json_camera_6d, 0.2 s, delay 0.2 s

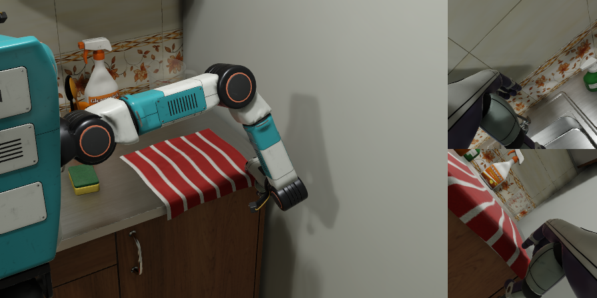R 80 86 1870, -10 34 94, -42 -87 27, 36, tips 15 10 122, 15 85 123, 6 36 87, -9 31 78, -18 32 70. L -635 -211 1720, -3 84 54, 53 47 -70, 93, tips 15 10 122, 21 -103 119, 4 -105 123, -13 -106 119, -28 -102 98. Camera 1086, 3 -84 -54
{"right": {"position": [0.080, 0.086, 1.870], "rotation": [-0.900, 0.368, -0.232, -0.423, -0.866, 0.268], "gripper": 0.036, "thumb": [0.015, 0.010, 0.122], "index": [0.015, 0.085, 0.123], "middle": [0.006, 0.036, 0.087], "ring": [-0.009, 0.031, 0.078], "little": [-0.018, 0.032, 0.070]}, "left": {"position": [-0.635, -0.211, 1.720], "rotation": [0.848, -0.268, 0.457, 0.529, 0.474, -0.704], "gripper": 0.093, "thumb": [0.015, 0.010, 0.122], "index": [0.021, -0.103, 0.119], "middle": [0.004, -0.105, 0.123], "ring": [-0.013, -0.106, 0.119], "little": [-0.028, -0.102, 0.098]}}

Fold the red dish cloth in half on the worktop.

{"right": {"position": [0.078, 0.067, 1.903], "rotation": [-0.905, 0.364, -0.221, -0.414, -0.872, 0.261], "gripper": 0.035, "thumb": [0.015, 0.010, 0.122], "index": [0.015, 0.085, 0.123], "middle": [0.006, 0.036, 0.087], "ring": [-0.009, 0.031, 0.078], "little": [-0.018, 0.033, 0.071]}, "left": {"position": [-0.636, -0.211, 1.720], "rotation": [0.848, -0.268, 0.457, 0.529, 0.474, -0.704], "gripper": 0.093, "thumb": [0.015, 0.010, 0.122], "index": [0.021, -0.103, 0.119], "middle": [0.004, -0.105, 0.123], "ring": [-0.013, -0.106, 0.119], "little": [-0.028, -0.102, 0.098]}}
